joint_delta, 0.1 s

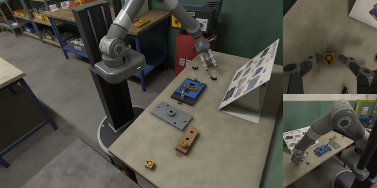R joints -97 44 -34 103 11 15 109, 355 602 50, 41 31 -86, 63 -78 3, 44, tips 0 -35 175, 30 125 157, 0 33 178, -30 124 157. Torso joints 710. Base. Camera 907 -425 725, -62 43 -66, 64 76 -10

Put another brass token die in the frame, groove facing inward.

R507512509500509485502501t500499500m500501500r500500500 B500500500
